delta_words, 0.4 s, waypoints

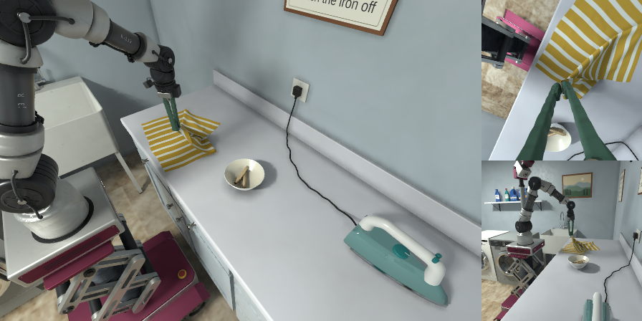R -252 530 707, 0 100 1, 17 -1 99, 1. Camera 707, 0 71 70, 100 0 0

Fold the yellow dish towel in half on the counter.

R left 47 down 57 near 30 tipnear 1 ccw 14 close 1
